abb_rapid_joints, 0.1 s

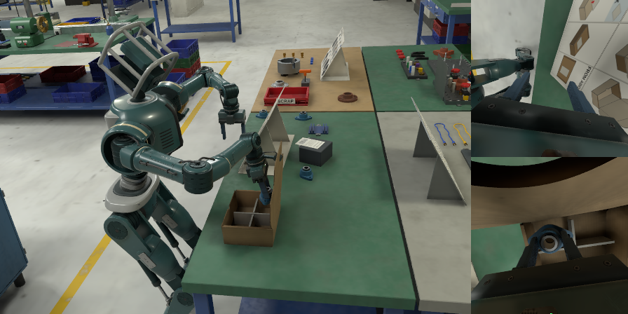R joints 87 29 -92 101 -107 83 -109, 490 -84 112, 24 0 -97, 3 -100 1, 45. L joints 95 78 -90 137 -86 93 -32, 303 279 160, 0 0 -100, 100 -3 0, 75. Torso joints 371. Base. Camera 702 -1466 986, -20 87 -46, 98 18 -8
T_ROB_R: MoveAbsJ [87.1,29.1,-92.2,101.3,-106.5,83.1,-108.6], vmax, fine, tool0;
T_ROB_R: g_MoveTo 44.5;
T_ROB_L: MoveAbsJ [95.1,77.8,-90.0,137.5,-85.5,92.6,-31.8], vmax, fine, tool0;
T_ROB_L: g_MoveTo 75.2;
Set_torso [370.9];
Set_base [0.0,0.0,0.0];

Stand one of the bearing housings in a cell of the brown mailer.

T_ROB_R: MoveAbsJ [87.2,29.1,-92.1,101.4,-106.4,83.2,-108.5], vmax, fine, tool0;
T_ROB_R: g_MoveTo 34.7;
T_ROB_L: MoveAbsJ [95.1,78.3,-90.0,137.5,-85.6,92.6,-31.9], vmax, fine, tool0;
